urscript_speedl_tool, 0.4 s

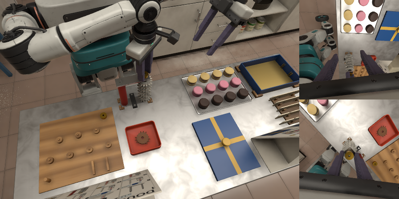R -7 518 418, 0 100 1, -52 0 -85, 35. L 208 460 509, -37 91 -20, 48 0 -88, 72. Base. Camera 1573, 2 86 51, 100 -2 0

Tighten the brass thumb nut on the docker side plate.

speedl(in_tool([0.000, 0.000, 0.000, 0.00, 0.00, -0.13]), a=5) # right
rq_move(220) # right
speedl(in_tool([0.000, 0.000, 0.000, 0.00, 0.00, 0.00]), a=5) # left
rq_move(111) # left
set_base([0.000, 0.000, 0.000])
